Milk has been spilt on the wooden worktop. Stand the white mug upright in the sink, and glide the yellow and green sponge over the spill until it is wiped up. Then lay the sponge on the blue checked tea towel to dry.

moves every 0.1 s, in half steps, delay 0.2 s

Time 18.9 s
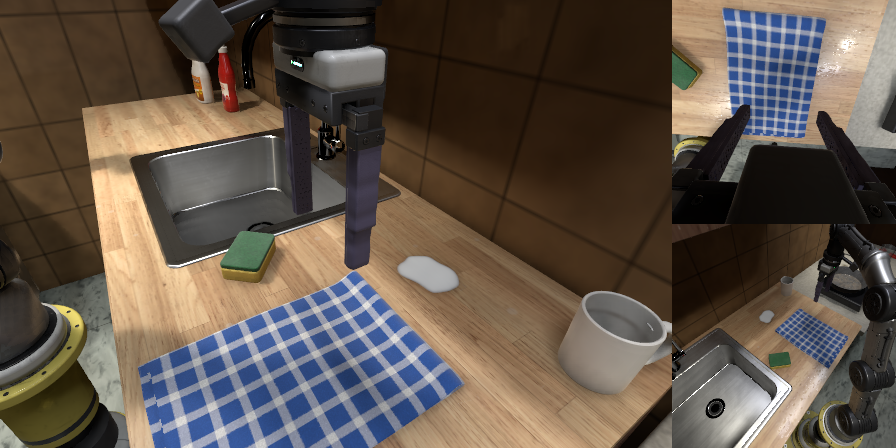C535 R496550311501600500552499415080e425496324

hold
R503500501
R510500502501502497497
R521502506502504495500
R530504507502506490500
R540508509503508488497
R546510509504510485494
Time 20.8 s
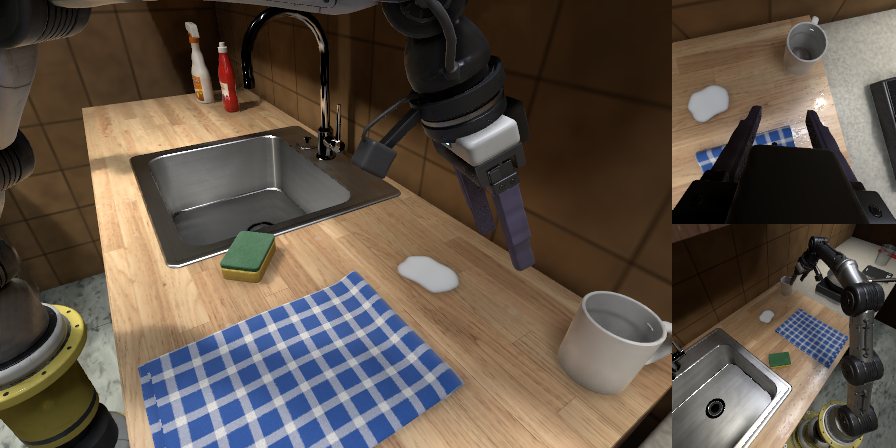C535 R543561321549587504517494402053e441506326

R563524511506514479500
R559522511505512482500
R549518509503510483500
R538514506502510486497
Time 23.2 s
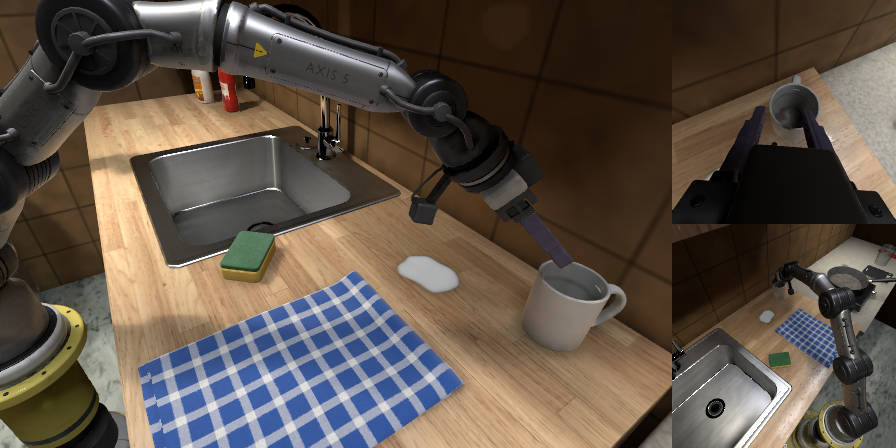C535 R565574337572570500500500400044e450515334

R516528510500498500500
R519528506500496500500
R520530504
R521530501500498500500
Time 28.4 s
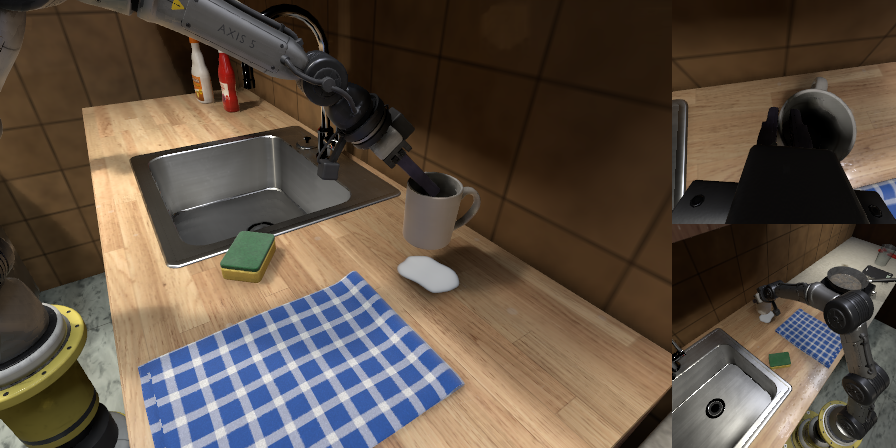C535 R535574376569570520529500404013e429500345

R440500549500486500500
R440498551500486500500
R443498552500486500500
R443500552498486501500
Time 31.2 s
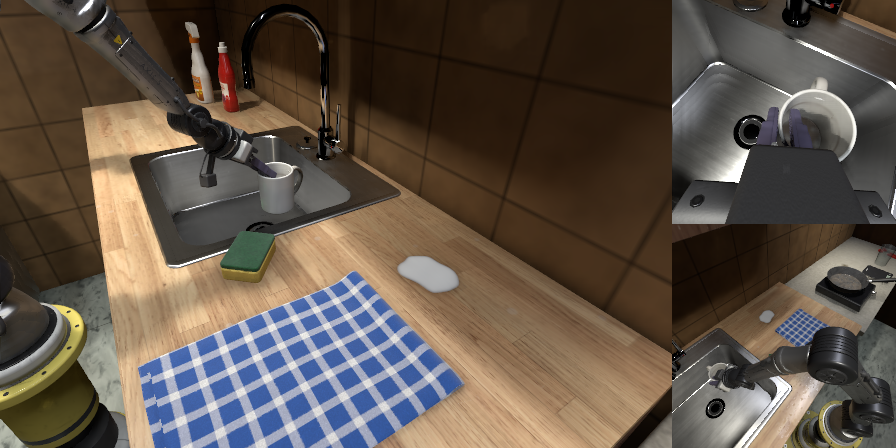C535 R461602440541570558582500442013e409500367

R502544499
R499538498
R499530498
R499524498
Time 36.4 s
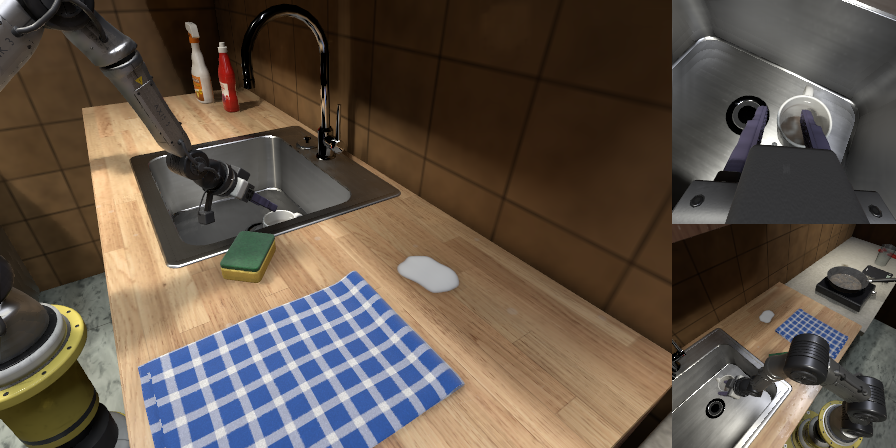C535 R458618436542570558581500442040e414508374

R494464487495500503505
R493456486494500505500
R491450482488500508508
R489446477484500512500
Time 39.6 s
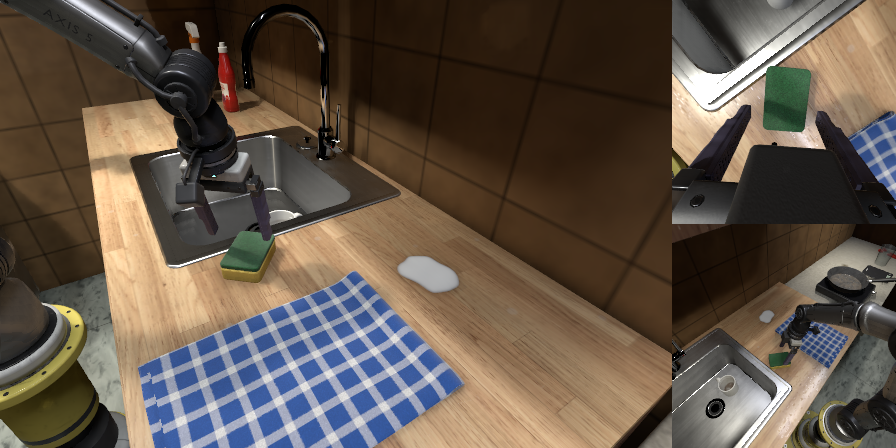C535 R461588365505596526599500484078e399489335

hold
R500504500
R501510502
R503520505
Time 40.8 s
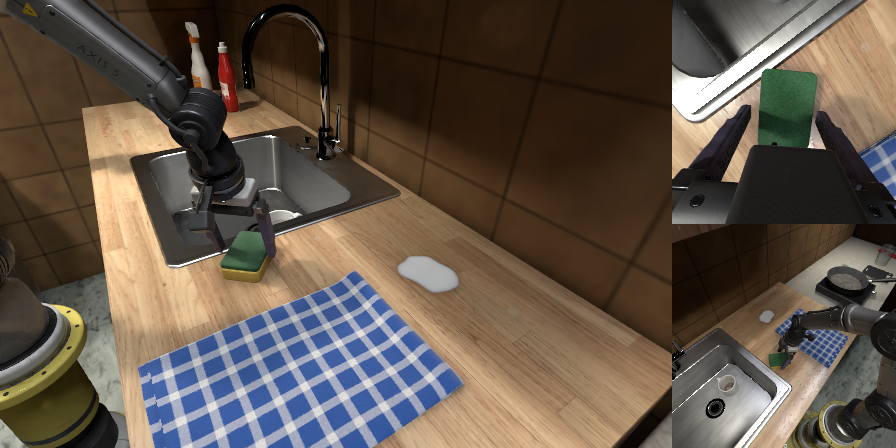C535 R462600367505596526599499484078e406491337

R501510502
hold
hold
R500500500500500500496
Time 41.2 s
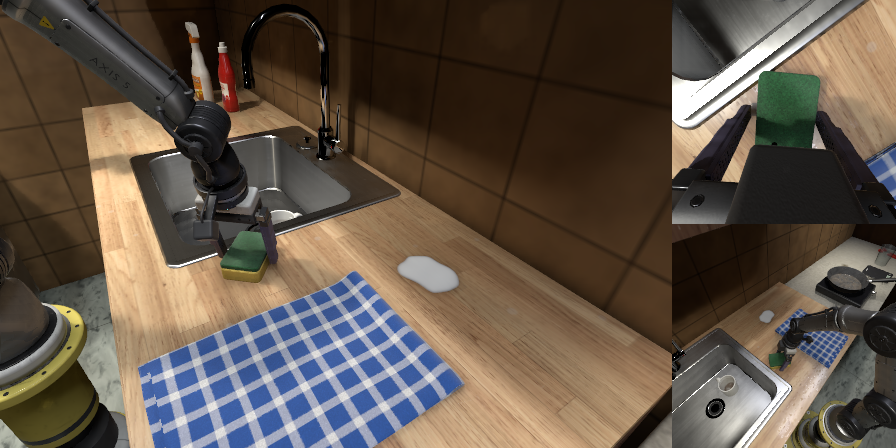C535 R462603368505596526599500483078e409492338

hold
R500500500500500500496
hold
R500500500500500500496
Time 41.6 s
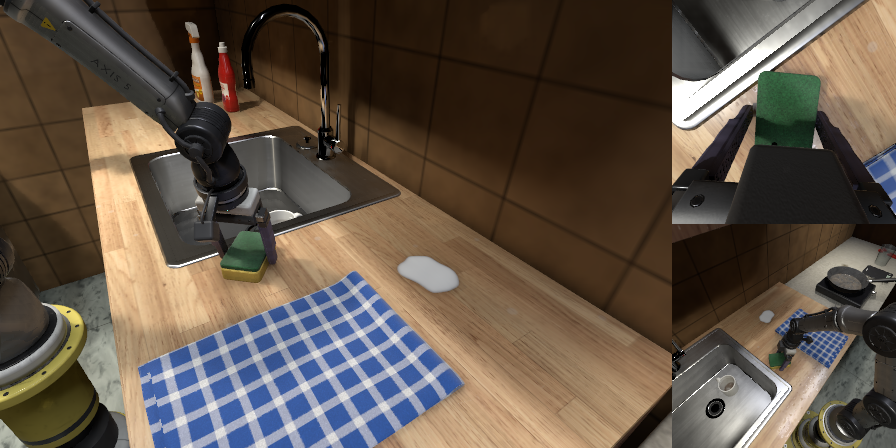C535 R462603368505596526599500484074e409492338

hold
R500500500500500500496
hold
R500500500500500500496
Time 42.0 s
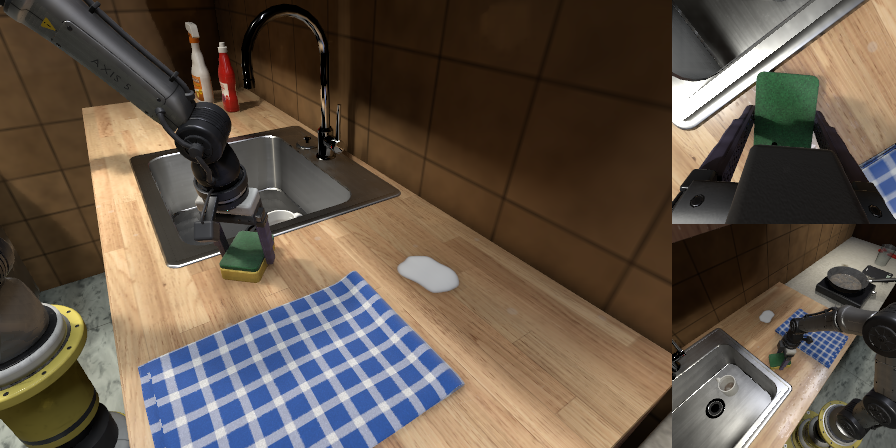C535 R462603368505596526599500484066e409492338

hold
R500500500500500500496
hold
R500500500500500500496
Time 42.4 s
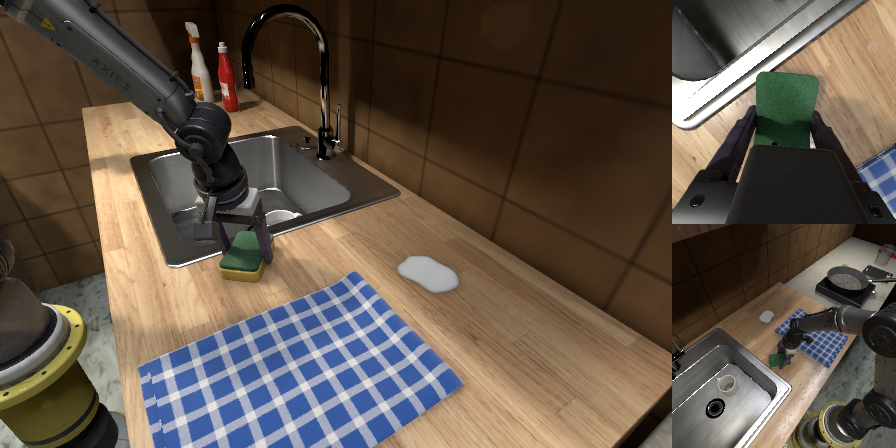C535 R462603368505596526599499484059e409492338

hold
R500500500500500500496
hold
R500500500500500500496
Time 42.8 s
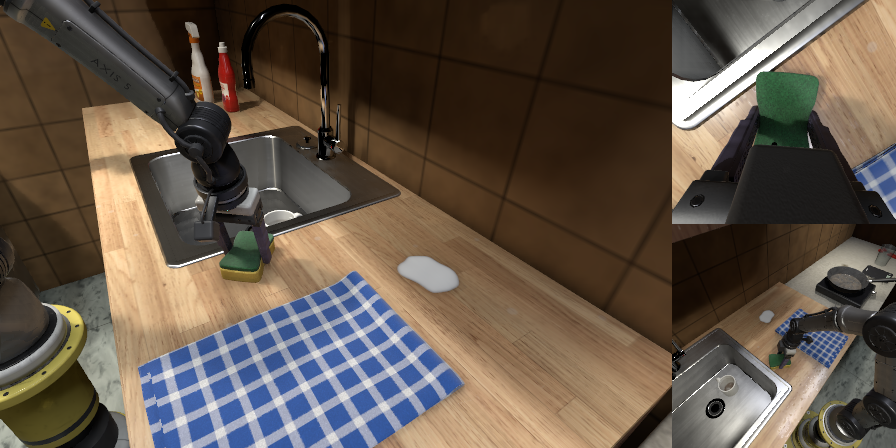C535 R462603368505596526599499484053e409492338

hold
R500500500500500500496
hold
R500500500500500500496
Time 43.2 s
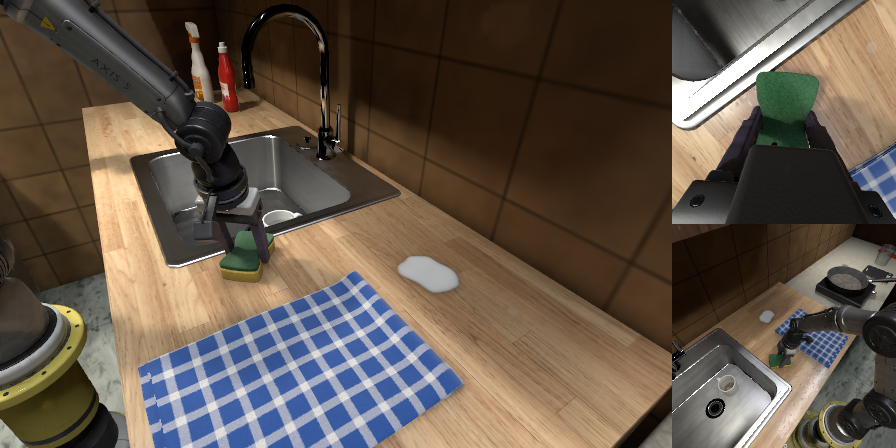C535 R462603368505596526599499483048e409492338

hold
R500502500500500500496
hold
R498500501500500500496
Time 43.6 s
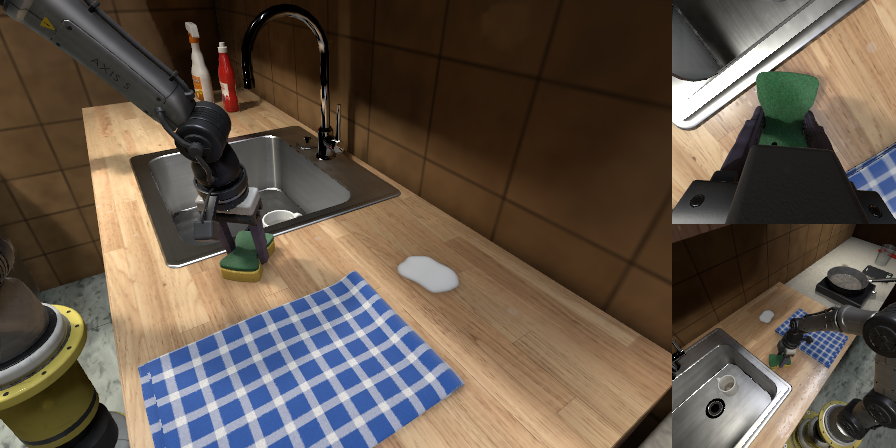C535 R462603368505596526599499483043e409492338

hold
R500500500500500500496
hold
R500502500500500500496
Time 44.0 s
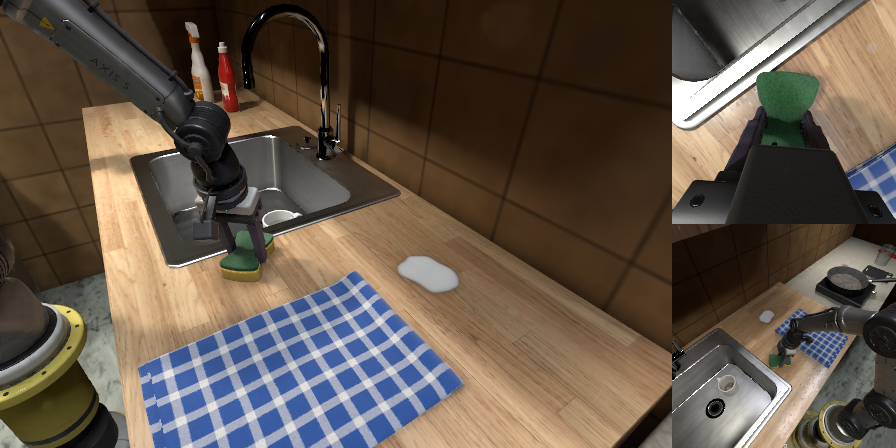C535 R462603368505596526599499483039e408492338

hold
R500500500500500500496
hold
R500500500500500500496
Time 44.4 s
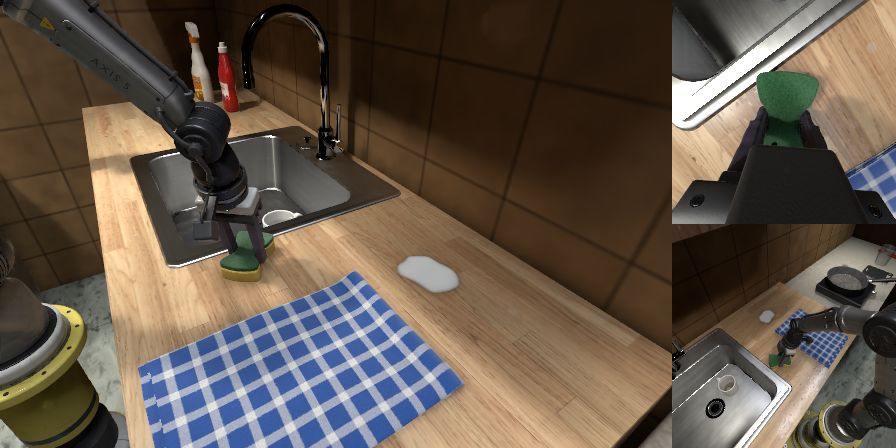C535 R462603368505596526599499483035e409492338

hold
R500502500501500502496
hold
hold
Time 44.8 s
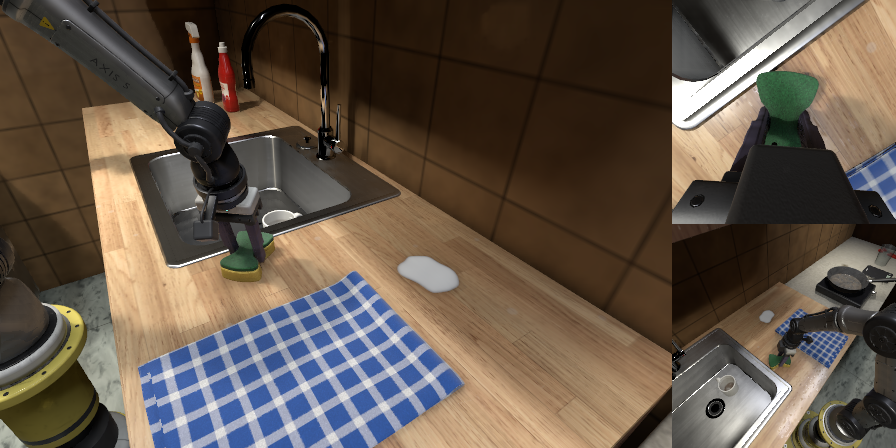C535 R462603368505596526599499483032e408492338

R500498500500500500515
R500494500
R502484499
R504476500
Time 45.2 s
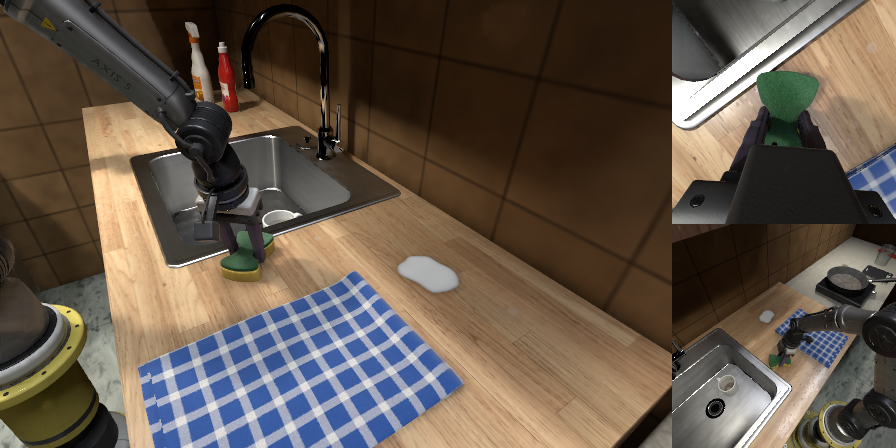C535 R462603368504596527599500483044e409492338

R510470502500504500500
R517470503500508500500
R529472506500512500500
R539478508500518500500
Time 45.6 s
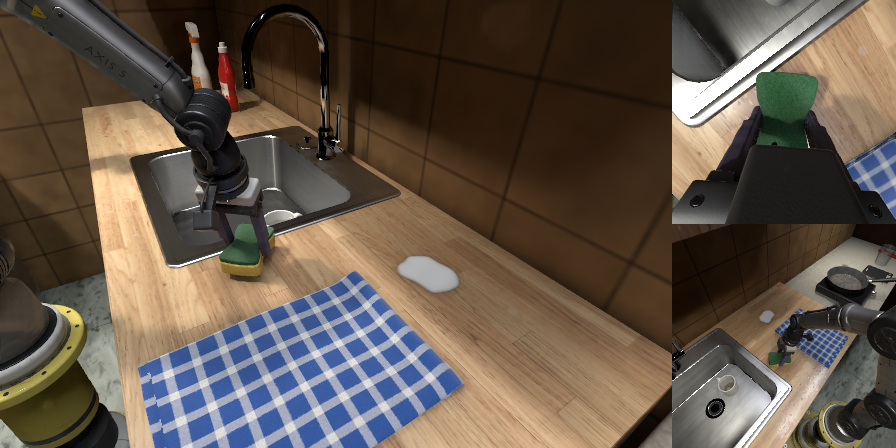C535 R463598369505596527598500482047e406491338

R547484510500520500500
R552488510500520500500
R556494510500522500500
R557498512499522498500
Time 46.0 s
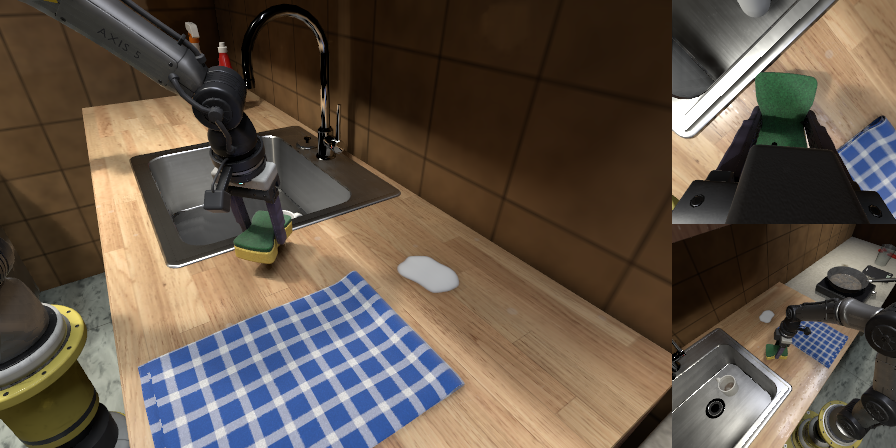C535 R471593370508596526596500470047e409491338

R555498513499522498500
R553498512502522499500
R553500512502522499500
R554500511500522500500
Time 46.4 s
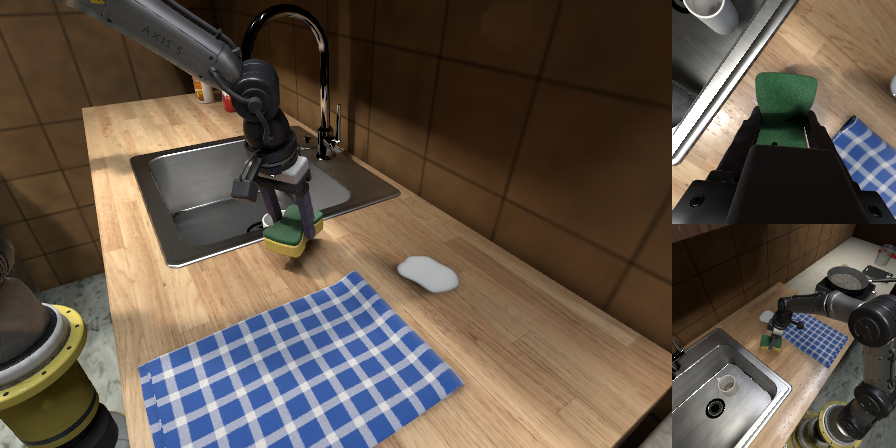C535 R484592373512596523589500455047e417494341

R554498511500522500500
R554498509499522498500
R556500510499522498500
R556500510500522500500
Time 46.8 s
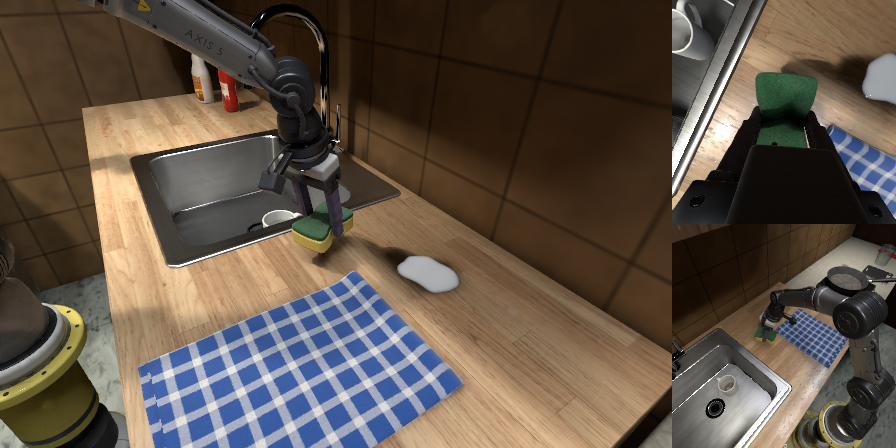C535 R495592375516596522580500440047e424498344

R554500509500520500500
R551500509502520499500
R549504509502520499500
R549510509499520498500
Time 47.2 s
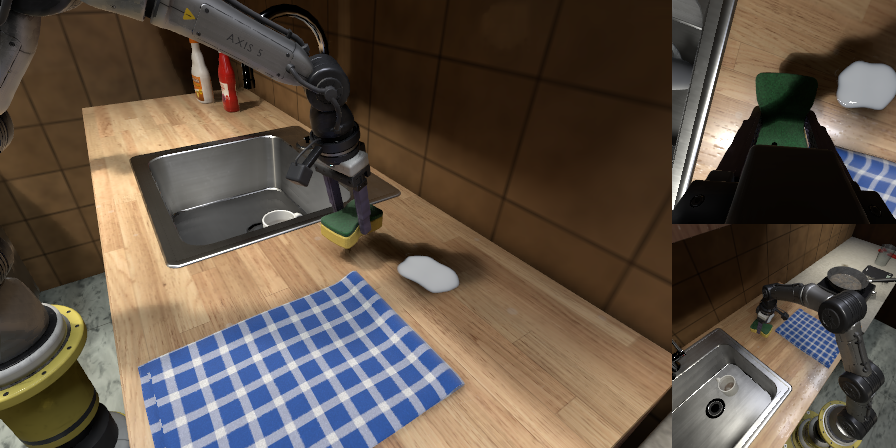C535 R507592378519596518570500428047e433502347

R546516511499520498500
R540518509500518500500
R532522507500512500500
R523528506500508500500
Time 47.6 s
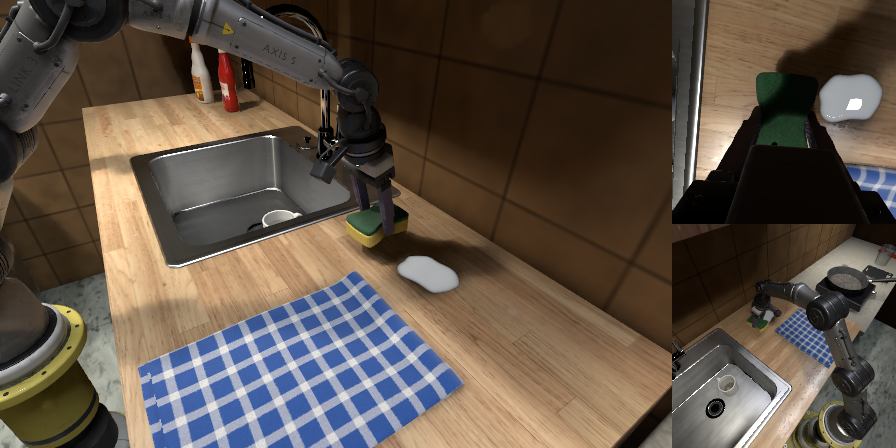C535 R518594380522596515558499418047e440508350

R513530505
R506526504
R503522501
R500518500
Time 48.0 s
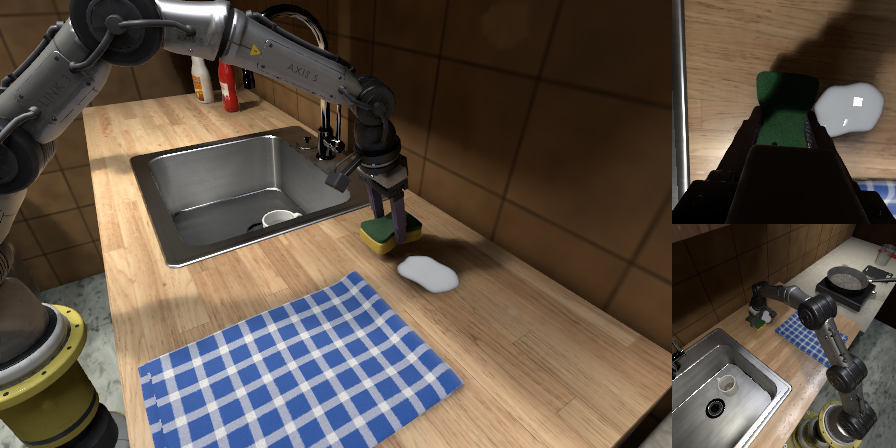C535 R523600381523596513552500414047e445513352

R500512500
R500508500
R500506500
hold
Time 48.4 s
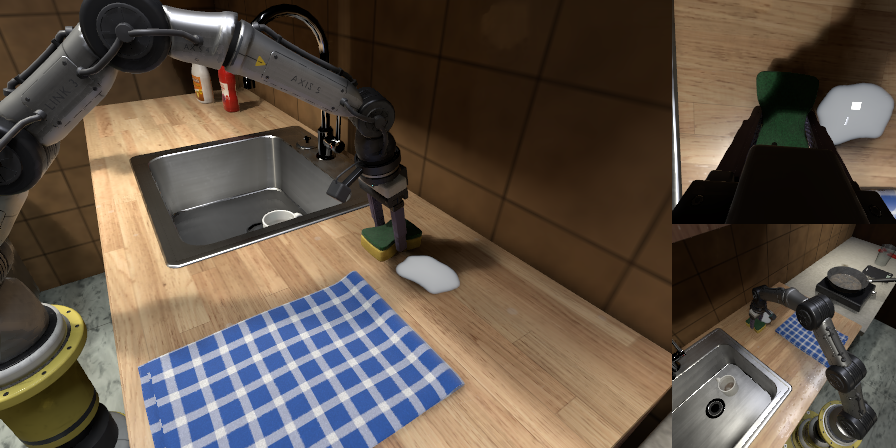C535 R524603381523596514552500414048e447515352

hold
R501504497
R504504494
R505504488
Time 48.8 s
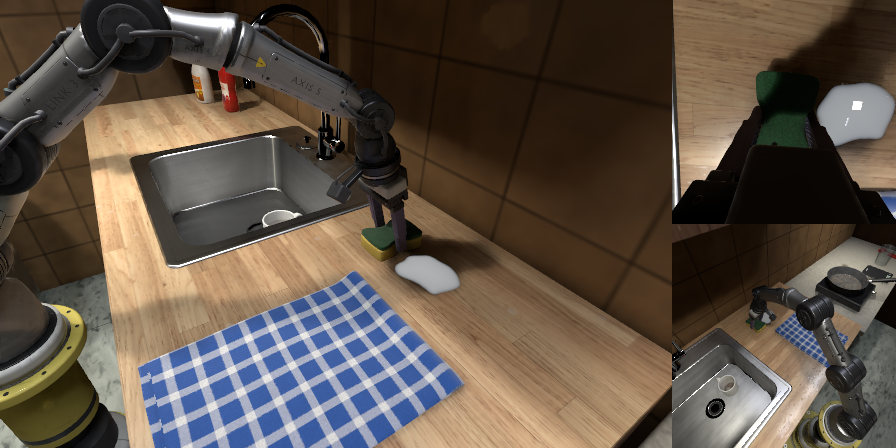C535 R524604381523596514552500414048e447515352

R510504484
R513502480
R515502477
R516504474
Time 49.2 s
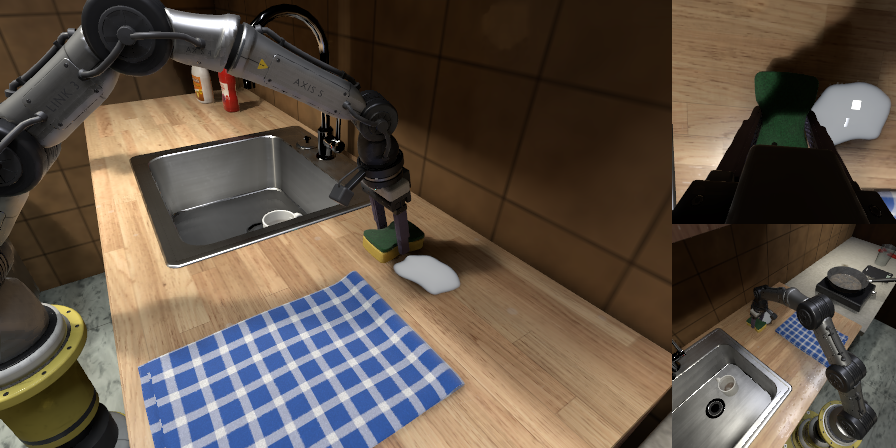C535 R525604380523596514552500415047e447515351

R516504474
R516502474
R516502474499500498500
R516502474
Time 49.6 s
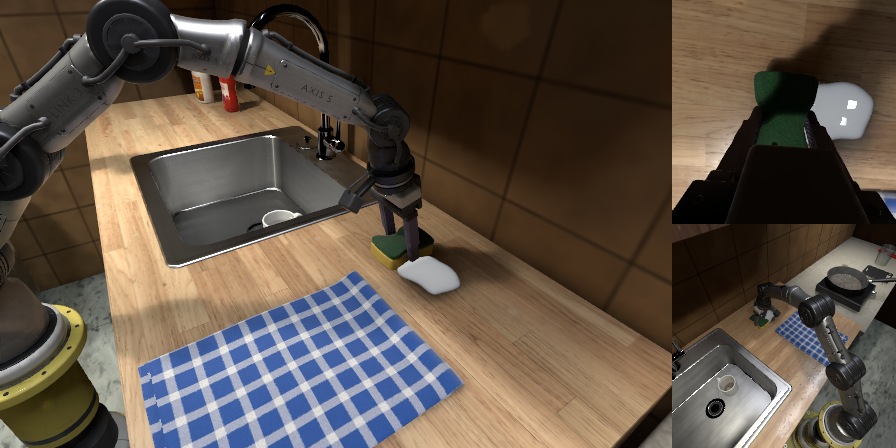C535 R528604375523596514552500415048e450517349

R518502473
R519502475
R518502478
R519502475
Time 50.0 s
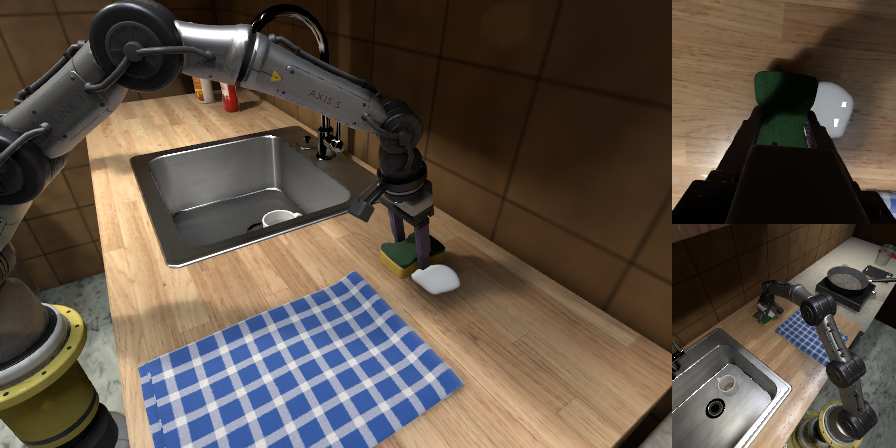C535 R532604369524596514552499415048e452518346

R519502475
R520502477
R520502477
R520502477
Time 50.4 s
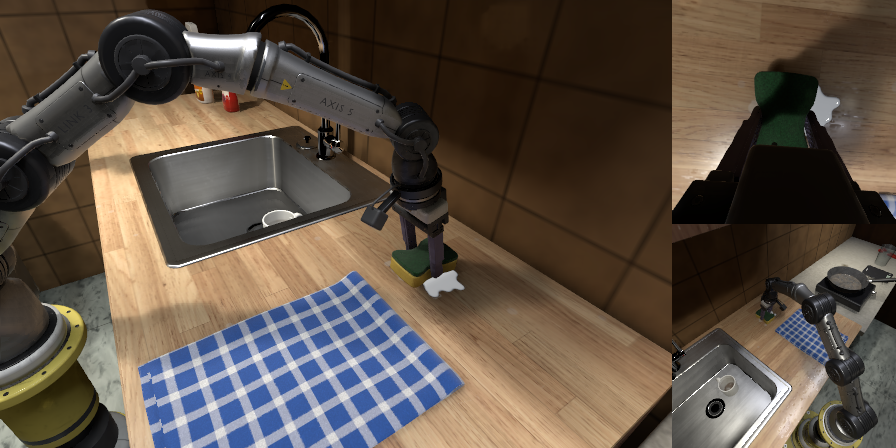C535 R536604364524596514552499415047e454520344

R520500477
R519502475
R517502476
R515502477
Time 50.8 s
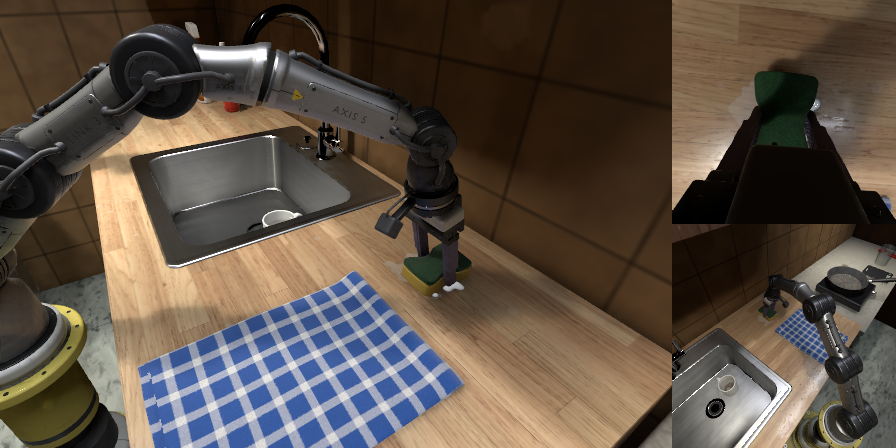C535 R540604360523596514552499415047e457523342

R516500474
R515502472
R515502475
R515502475
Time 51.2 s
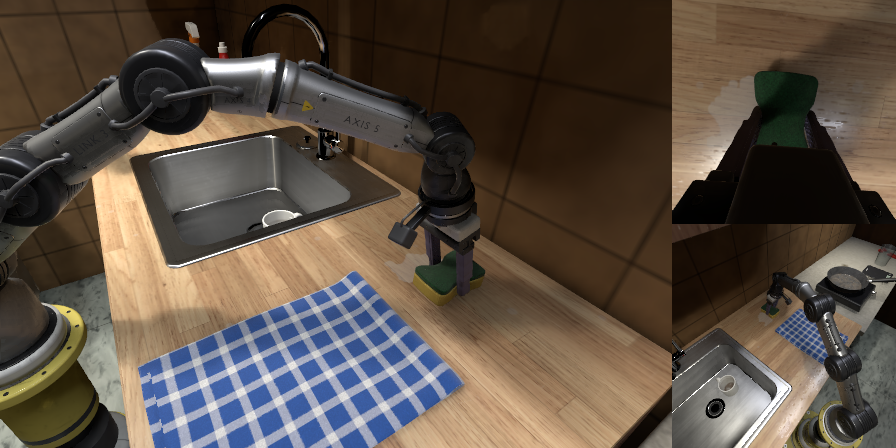C535 R544604354523596514552499415047e460526339

R516502474
R515502475
R513502476
R512502479
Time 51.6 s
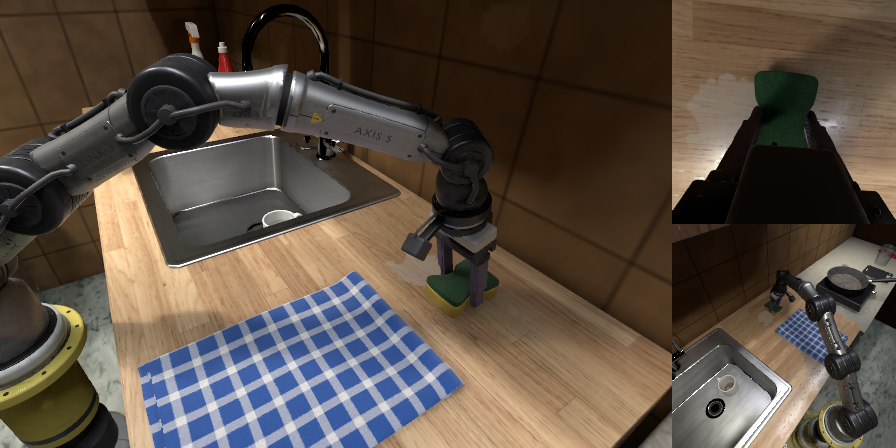C535 R547604349523596514552499415047e462529336

R512500483
R510500488
R504502494
hold
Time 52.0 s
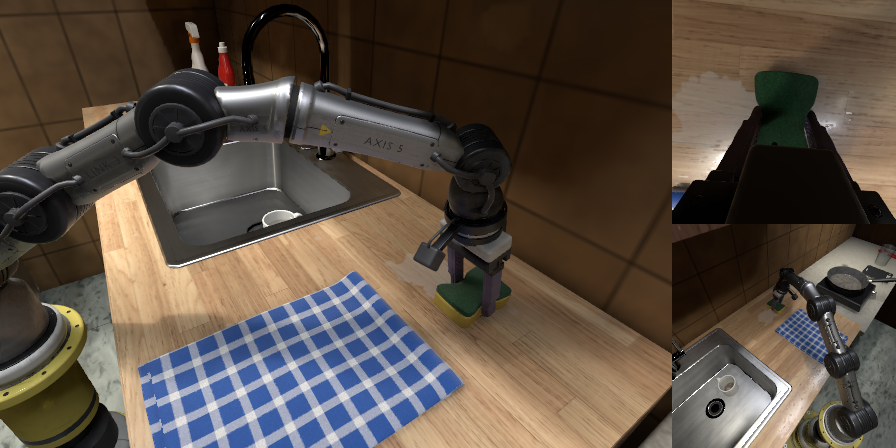C535 R550604344524596514552499415047e464532334

R501502497
hold
hold
R499502503
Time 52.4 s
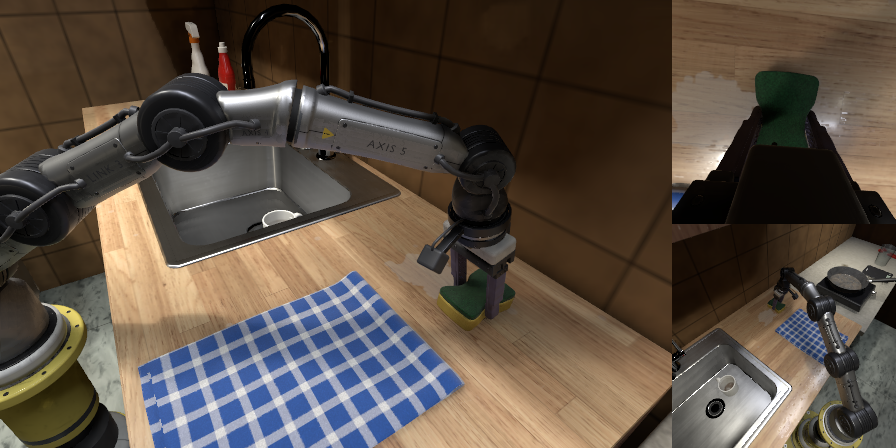C535 R550604344524596514552499415047e464533334

R498502505
R498502510
R496502515
R493504521
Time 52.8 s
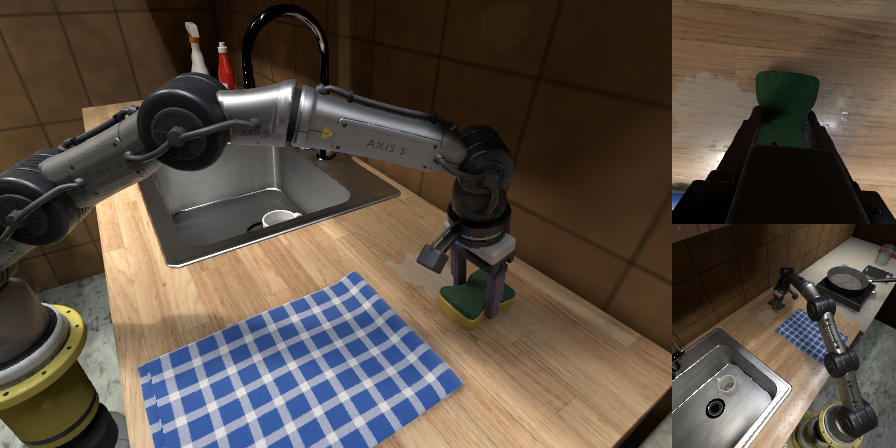C535 R550604344524596513552499414047e464532334

R491504527
R489504528
R489504528
R487502528
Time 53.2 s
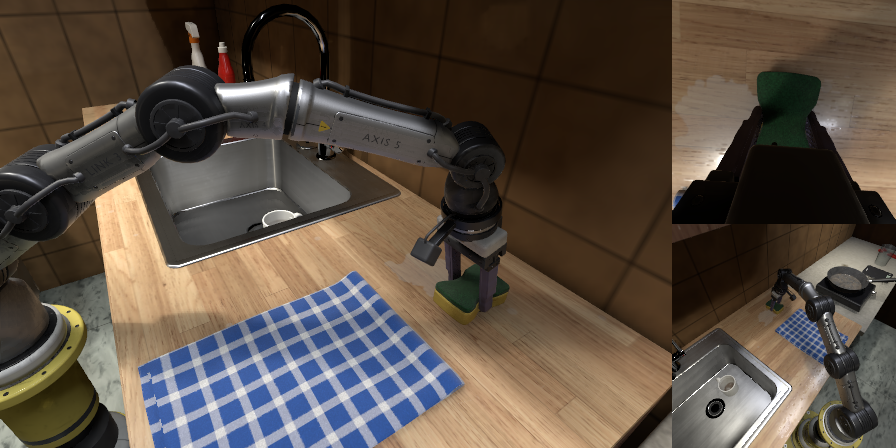C535 R549604348524596513552499415048e463531336

R485502529
R485502528
R485502525
R485502525
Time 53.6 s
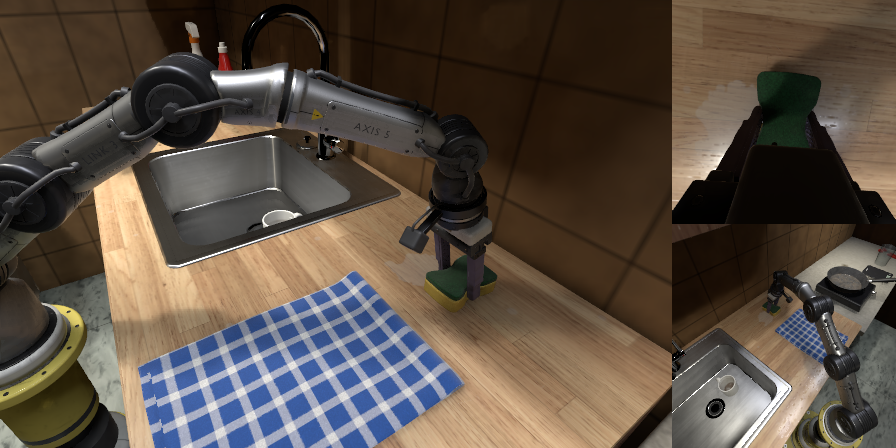C535 R546604354524596513552499414048e461528339

R484502526
R484502526
R485502525
R485502525
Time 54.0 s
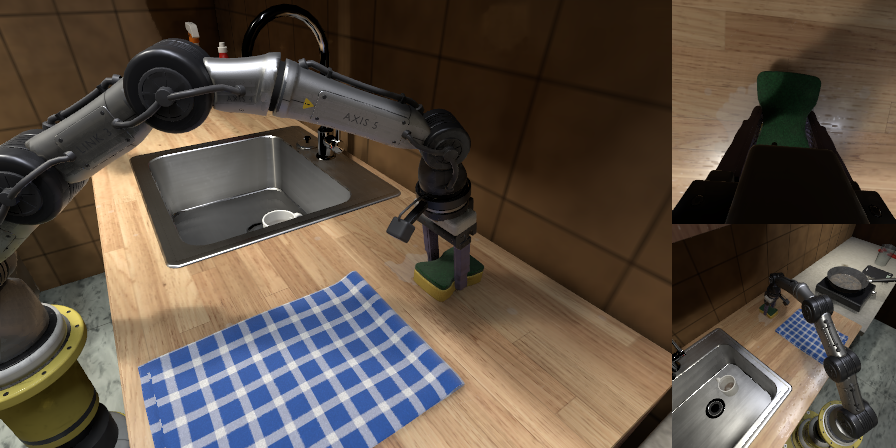C535 R543604359524596513552499414048e459526342

R485502525
R485504525
R485504525
R485502525
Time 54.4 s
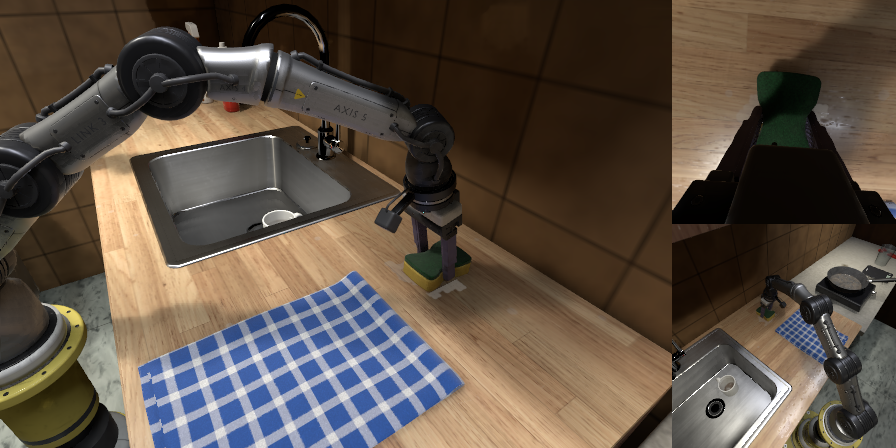C535 R540604364524596513552499414048e457524344

R484502526
R484502526
R485502525
R485502525
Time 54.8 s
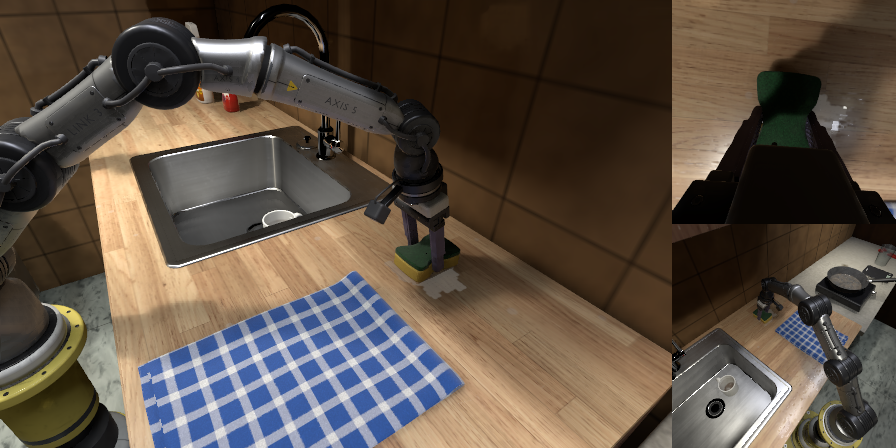C535 R536604369524596513552499415048e455522347

R485502525
R485502523
R485502525
R485502525
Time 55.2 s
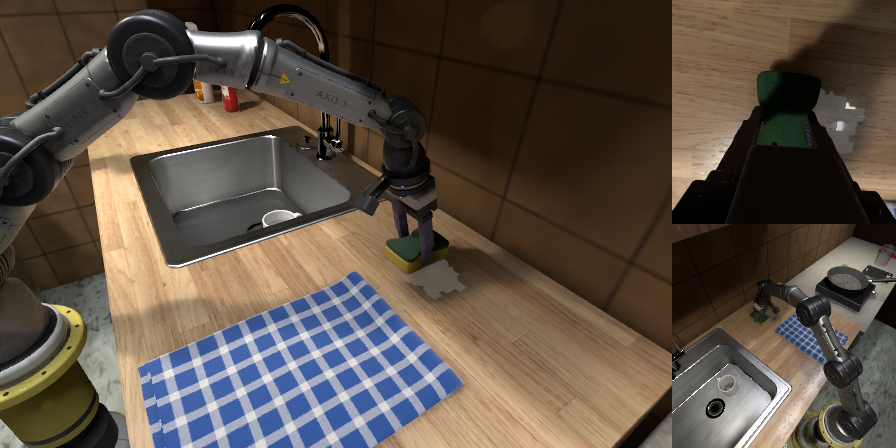C535 R533604375524596513552499414048e453520349

R485502523
R482502522
R480504519
R478504509
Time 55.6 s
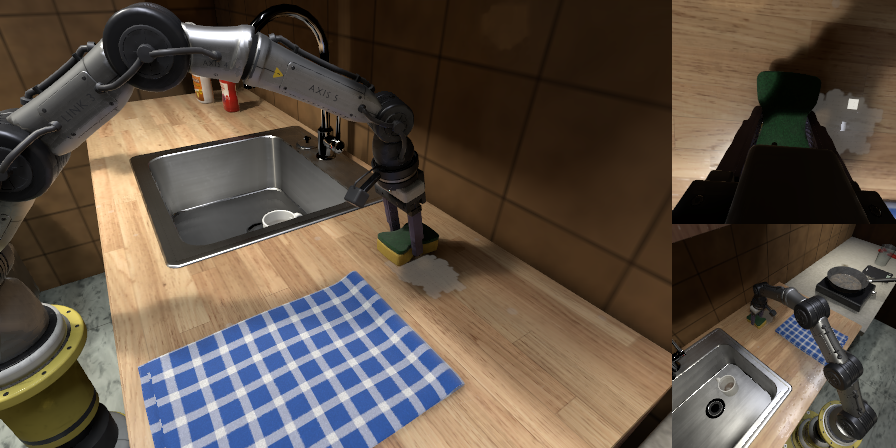C535 R530604380524596513552499414048e451519352

R476502501
R481502489
R489502478
R500502473
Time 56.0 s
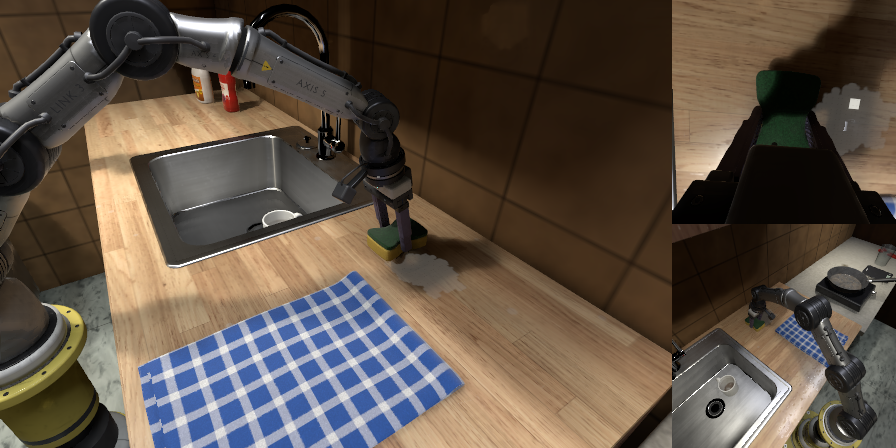C535 R525604382524596513552499415048e447516353

R508504471
R515502471
R515502472
R515502472
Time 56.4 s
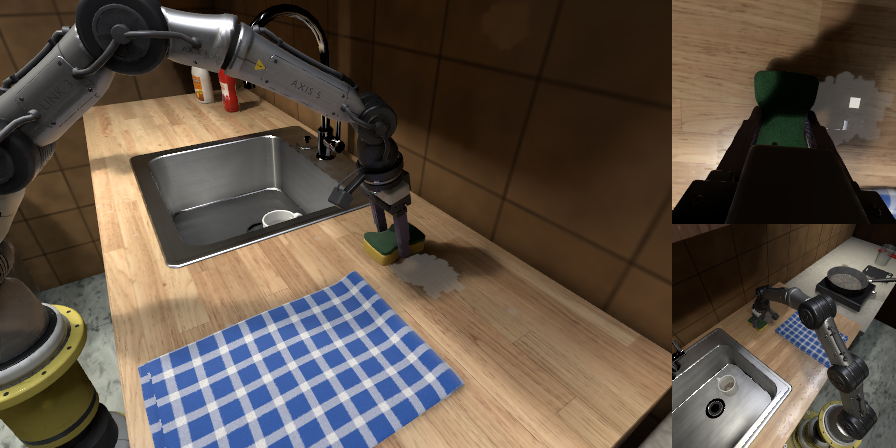C535 R525604377524596514552499415047e447515350

R518500473
R518500473
R515500472
R517500472
